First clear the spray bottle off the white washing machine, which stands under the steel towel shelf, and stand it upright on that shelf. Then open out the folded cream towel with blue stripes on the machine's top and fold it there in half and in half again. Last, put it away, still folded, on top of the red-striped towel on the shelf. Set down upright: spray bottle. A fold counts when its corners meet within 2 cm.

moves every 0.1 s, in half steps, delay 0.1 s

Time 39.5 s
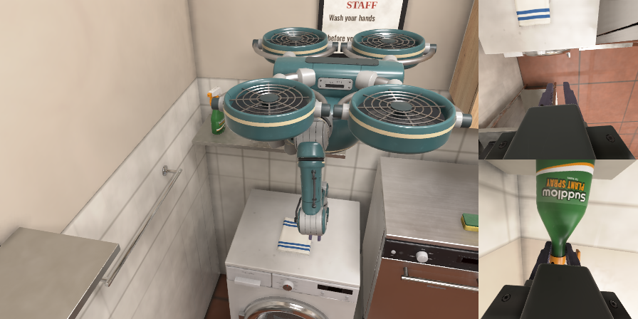C535 R457696649407504537463500407028e567691615 L555771502500600499598500479021e540698450

hold
hold
R501502498501500498510
R501500498501500498514
hold
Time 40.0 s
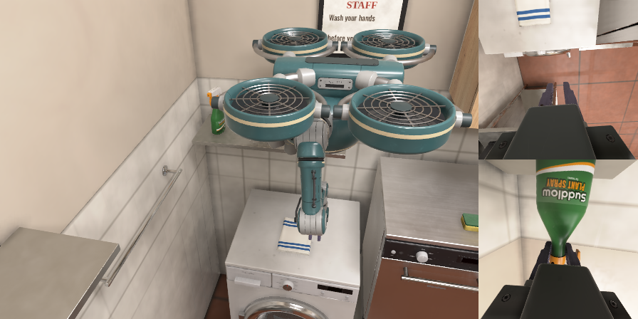C535 R457696649407504537463500407028e567691615 L555771502500600499598500479021e540698450

hold
hold
hold
hold
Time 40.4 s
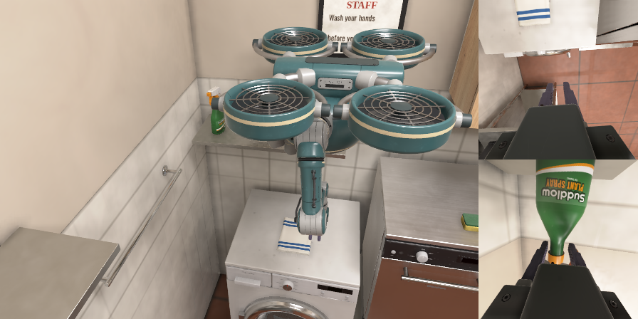C535 R457696649407504537463500407042e567691616 L555771502500600499598500479021e540698450

R503498499
R512498495
R525500491
R544502483
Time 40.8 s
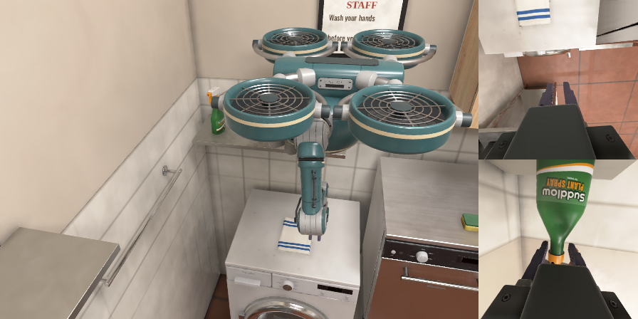C535 R458696649407504537463500407042e568691616 L555771502500600499598500479021e540698450

R559502475
R574504461498500499500
R580510446497500496504e581500460
R554526427493500485500e556490481
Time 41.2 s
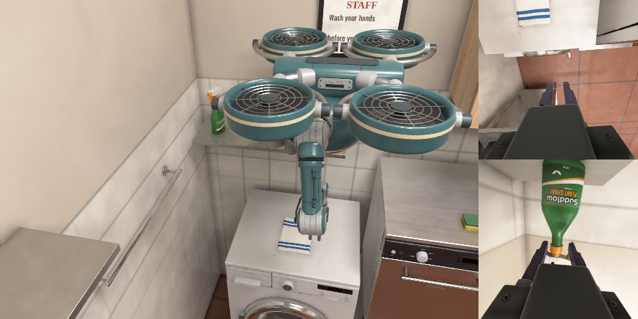C535 R471697642407506537463500407042e584690611 L555771502500600499598500479021e540698450

R516544413488500473508e513486509
R489558403485500465500
R482564399484500462504
R480564395485500460500
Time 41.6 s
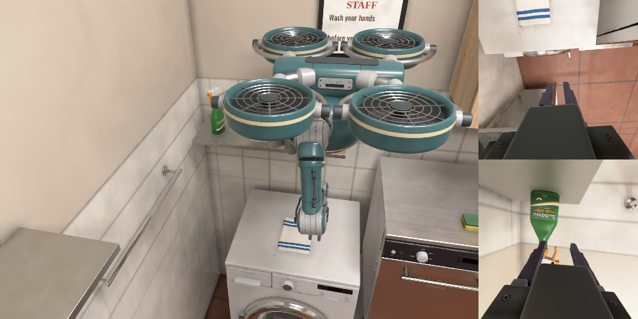C535 R475706625410525536463500407053e582690613 L555771502500600499598500479021e540697450

R480562395485500460504
R481562396484498462500
R481560401483498464500
R484550416485498469500e435532448
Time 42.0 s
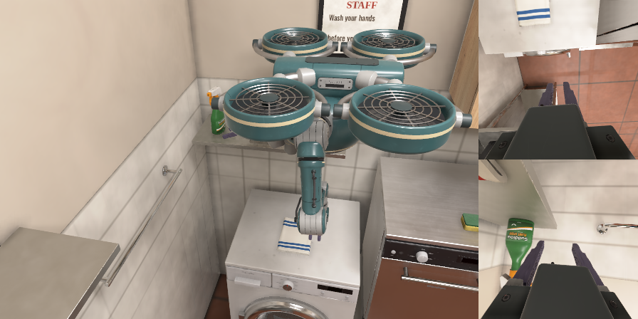C535 R472717607419548533462500407058e571696609 L555771502500600499598500479021e541697450

R489534437490500476500
R496518466494500485500
R500506488498500495503
hold
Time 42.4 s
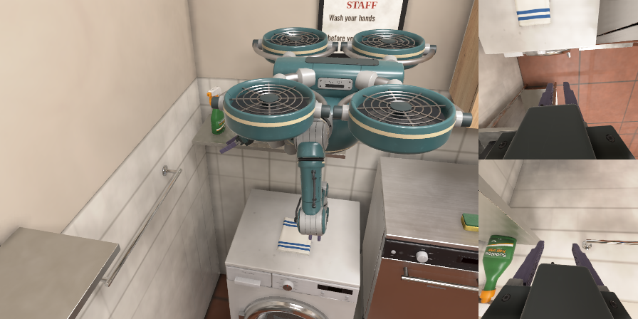C535 R469724594429564529463500407058e560700600 L555771502500600499598500479021e540698450

hold
hold
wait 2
R501504498498500499500
R511518497494504494500e507504488
